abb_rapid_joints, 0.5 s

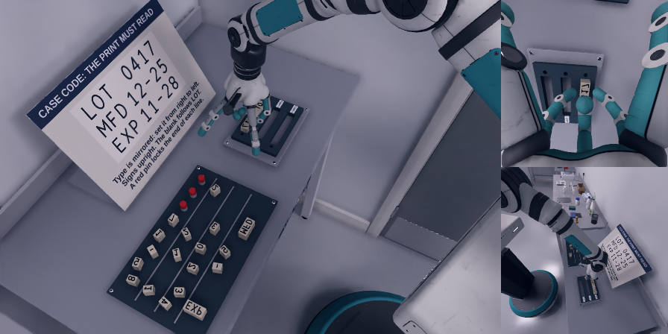R joints -1 60 75 7 46 24, 693 29 68, -3 9 -100, 88 -47 -7, 92, tips 0 -119 127, 112 -36 129, 14 18 147, 13 -17 94, -22 -7 146. Torso joints 855. Base. Camera 194 454 849, 41 -37 -83, -66 -75 0
MoveAbsJ [-0.6,60.0,75.2,7.0,46.5,24.1], vmax, fine, tool0;
g_MoveTo 92.2;
Set_thumb [0.0,-118.6,126.9];
Set_index [111.8,-36.3,129.3];
Set_middle [13.5,18.3,146.8];
Set_ring [12.6,-16.7,93.7];
Set_little [-21.7,-6.9,146.3];
Set_torso [855.0];
Set_base [0.0,0.0,0.0];

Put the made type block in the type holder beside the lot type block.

MoveAbsJ [-6.0,53.8,86.0,3.6,44.7,-12.5], vmax, fine, tool0;
g_MoveTo 92.4;
Set_thumb [0.0,-118.7,126.8];
Set_index [111.6,-36.7,129.5];
Set_middle [13.7,18.6,146.8];
Set_ring [12.6,-16.8,94.2];
Set_little [-22.0,-7.0,146.4];
Set_base [-0.2,-0.1,0.0];
